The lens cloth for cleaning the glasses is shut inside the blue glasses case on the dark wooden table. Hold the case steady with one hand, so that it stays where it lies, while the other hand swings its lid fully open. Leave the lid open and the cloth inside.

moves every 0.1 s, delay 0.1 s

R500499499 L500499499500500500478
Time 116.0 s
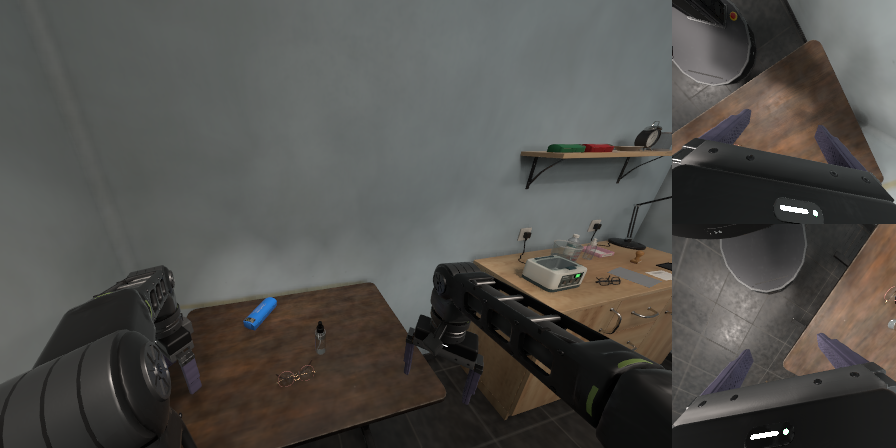C521 R554631334500600500414500552110e562558250 L402641345500600500414500552110e448553277

L501500506501500499500
L502501517503499498500
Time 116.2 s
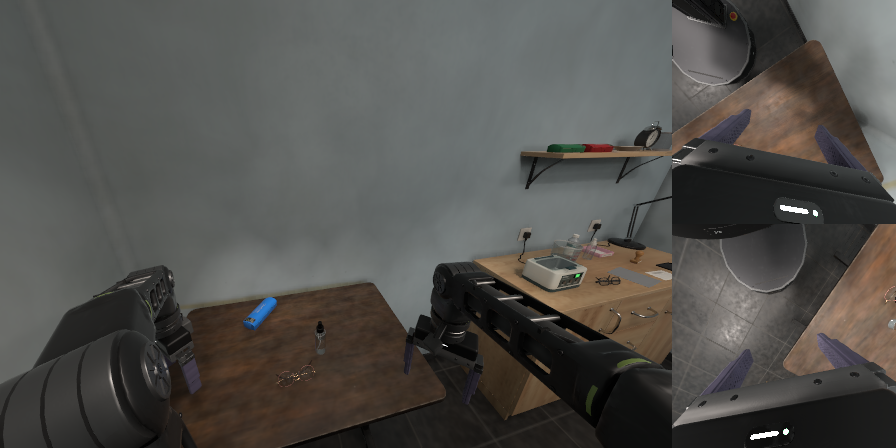C521 R553631334500600500414500552110e562558250 L402641347501600500414500552109e447553278

L502504531505498497500
R501500499 L503506543506497496500
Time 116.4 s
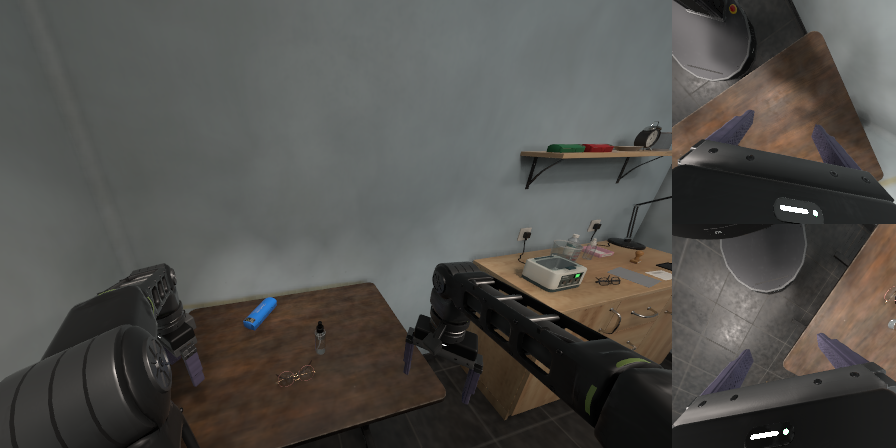C521 R553631334500600500414500552110e562558250 L403642354503600504414501550091e445554282

L504508551507497495500
L504509556509497494500
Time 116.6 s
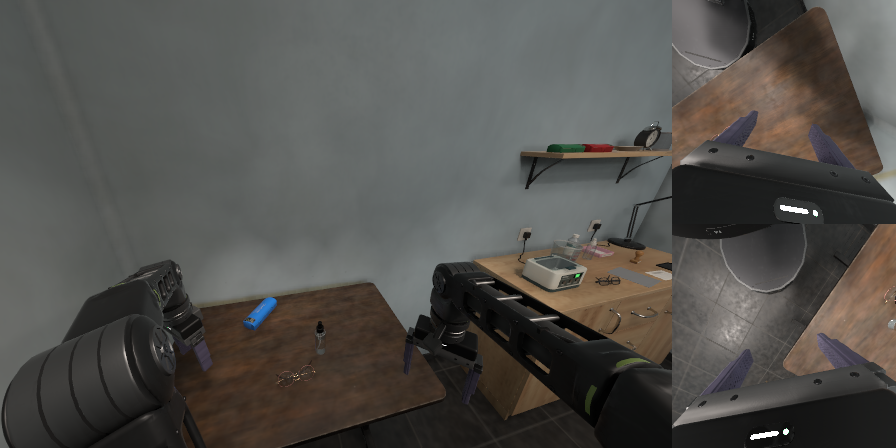C521 R553631334500600500414500552110e562558250 L403644365507599508413502548088e441557288

L504510558510496494500
L505512559510496493500
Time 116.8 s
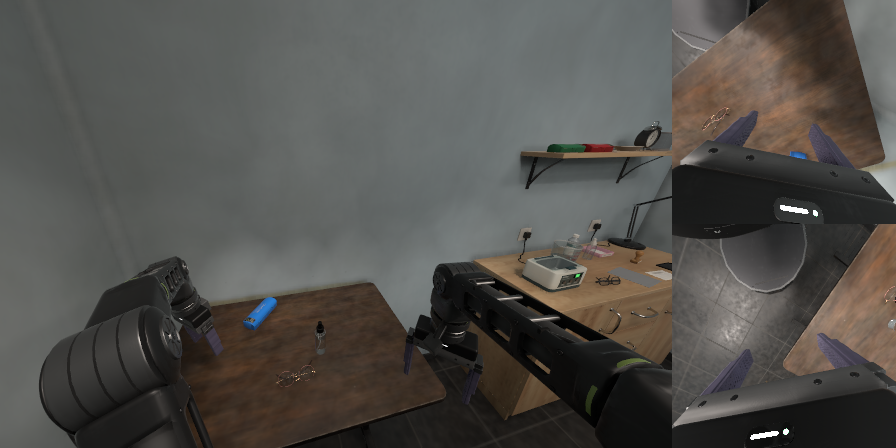C521 R554631334500600500414500552110e562558250 L404646378511598515411503546088e438561296

L505513560510497493500
L504514561509497494500
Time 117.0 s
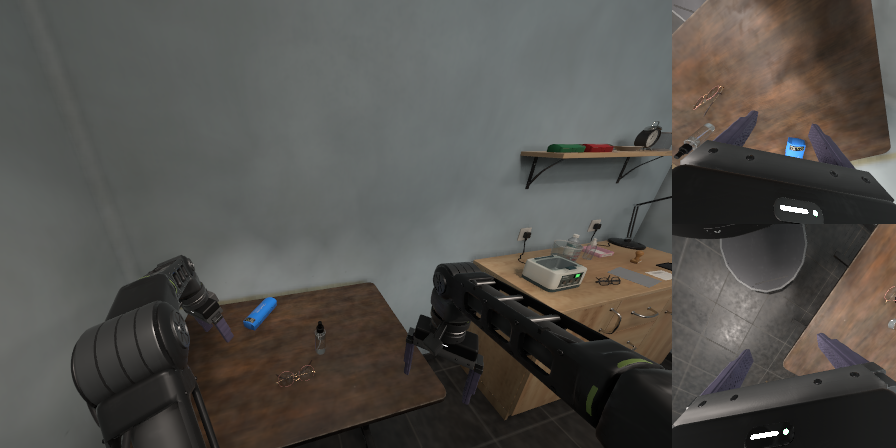C521 R554631334500600500414500552110e562558250 L405649392517596522410505544088e434567304

R500499498 L504515560509496493500
L505517558510496493500
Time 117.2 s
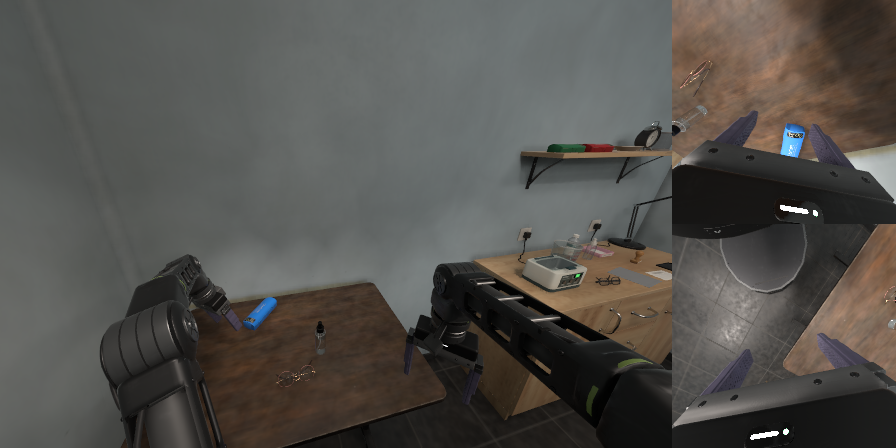C521 R554631334500600500414500552110e562558250 L406653405521594528410508542088e431574312

L504519555510496493500
L504522553509497493500
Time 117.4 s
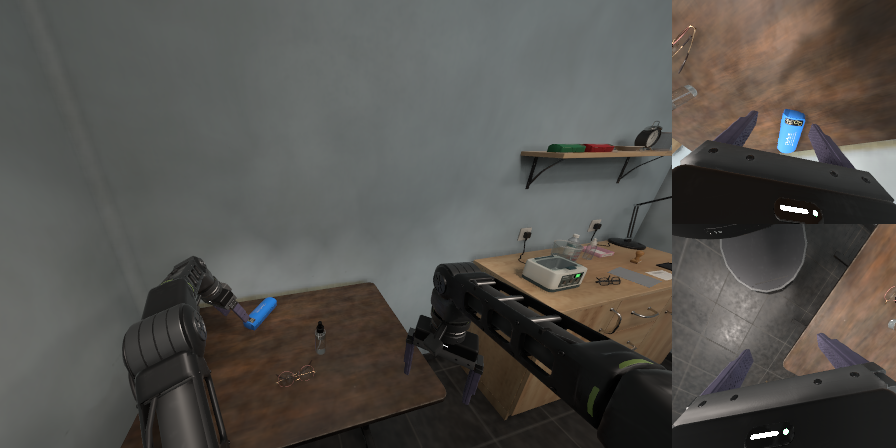C521 R554631334500600500414500552110e562558249 L408658418525590534409510540088e429583320

L502523546508497494500
L501521537508497495500
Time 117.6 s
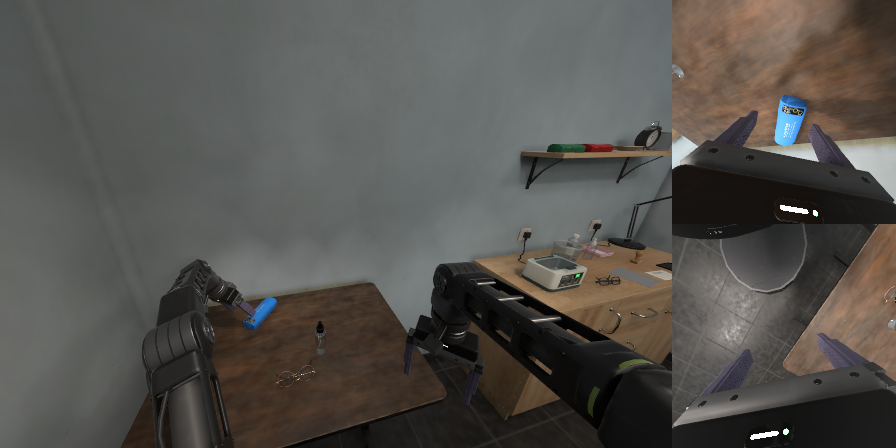C521 R554631334500600500414500552110e562558249 L408663428529587539409513539088e427594327

L501518526506497496500
L501516518505498497500
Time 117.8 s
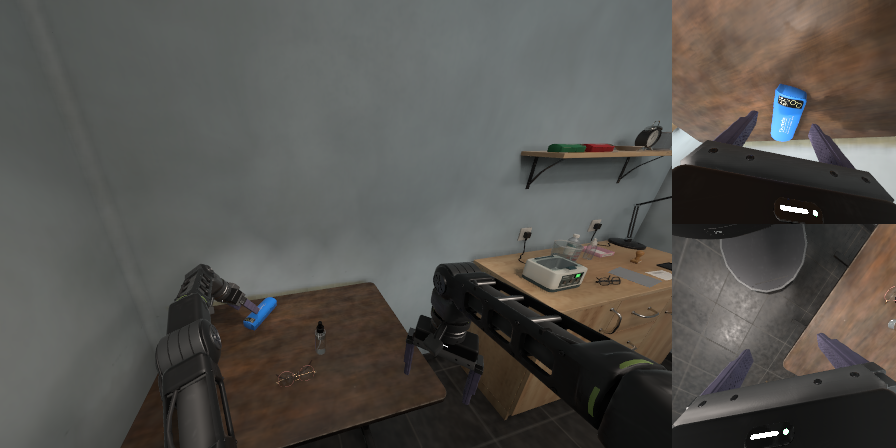C521 R554631334500600500414500552110e562558249 L409668435531585543409514538088e427603330

L500511510504499498500
hold
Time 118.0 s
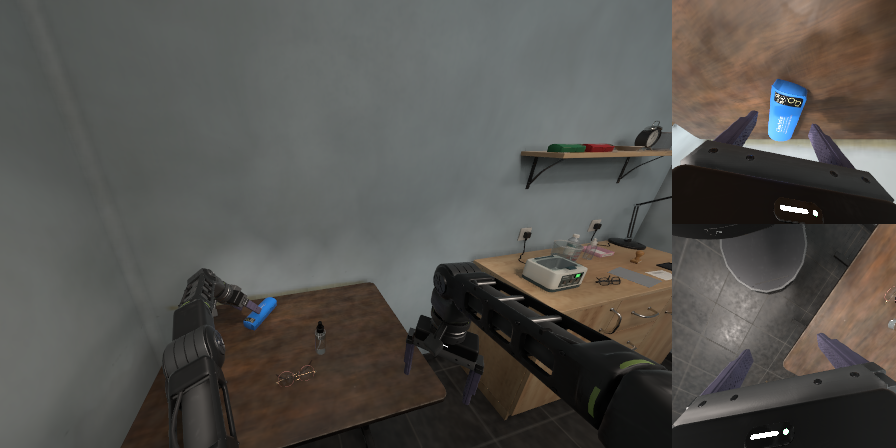C521 R554631334500600500414500552110e562558249 L409671437533583546409515538088e426607331

L500499500
hold
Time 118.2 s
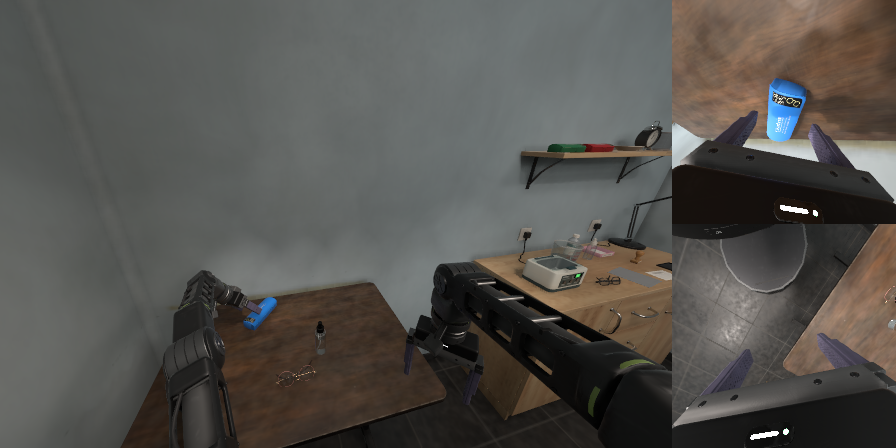C521 R554631334500600500414500552110e562558249 L409671438533582546409515537088e426607331

hold
L501504498
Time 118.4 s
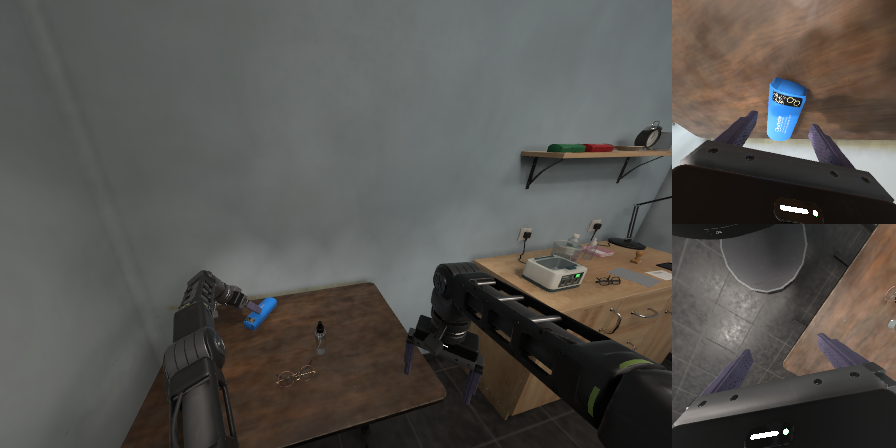C521 R554631334500600500414500552110e562558249 L409671438532582546408515537088e426607331

L504512498
L506518499
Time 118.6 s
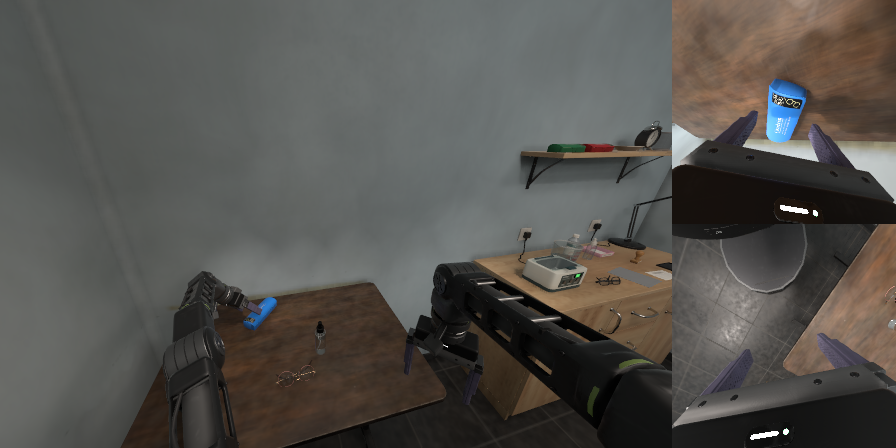C521 R554631334500600500414500552110e562558249 L409674438532582546409515538088e426607331

L506521500
L505519500
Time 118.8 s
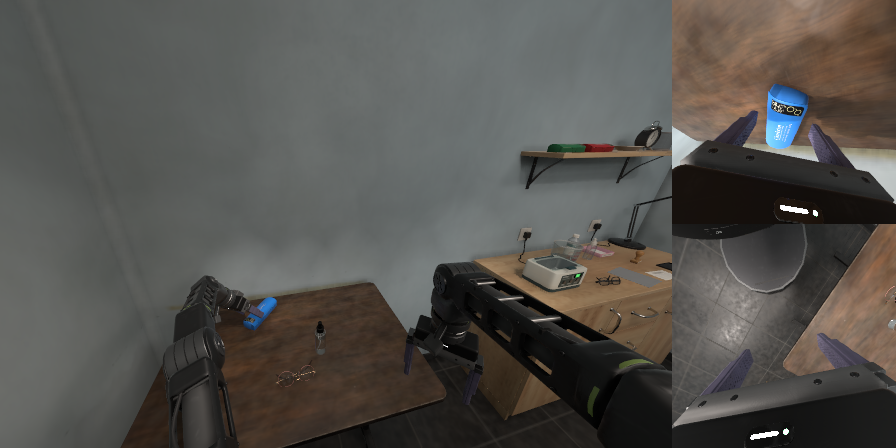C521 R554631334500600500414500552110e562558249 L411679438532582546409515538088e426608332

L504514499
L503508498
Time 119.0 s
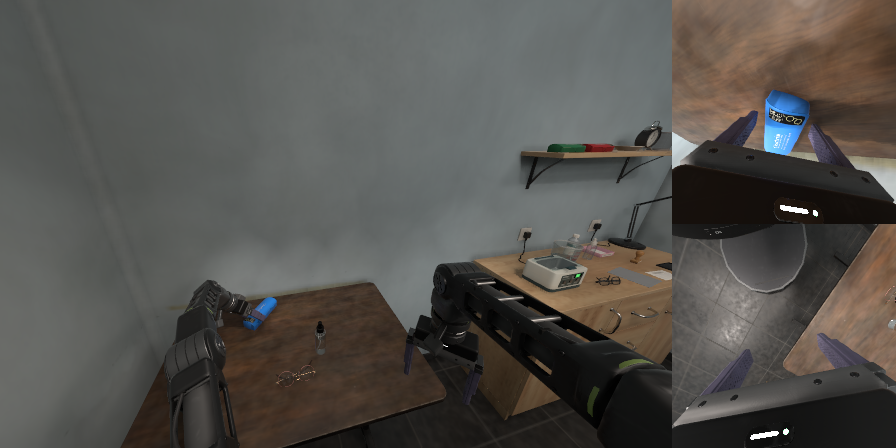C521 R554631334500600500414500552110e562558249 L412683438532582546409515538088e426609332

hold
hold
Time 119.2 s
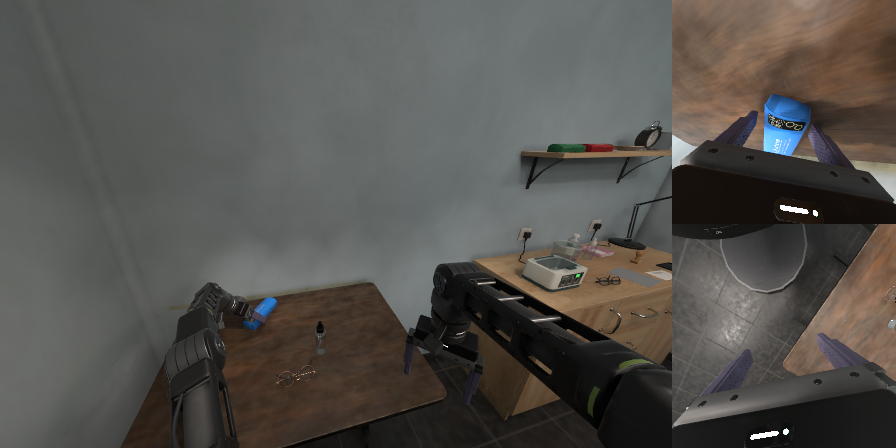C521 R554631334500600500414500552110e562558249 L412683438532582546408515537088e426609332

L500498499500500500460
L500499499500500500460
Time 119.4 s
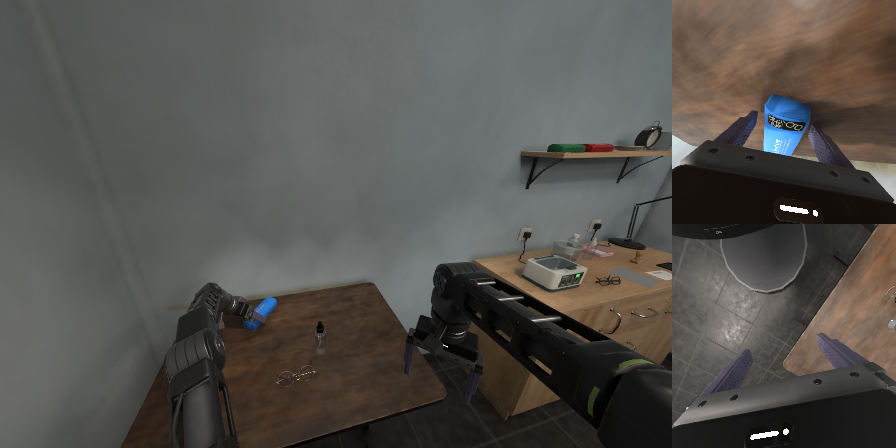C521 R554631334500600500414500552110e562558249 L412683438532582546408515537088e426609332

L501499498500500500460
L501498498500500500460
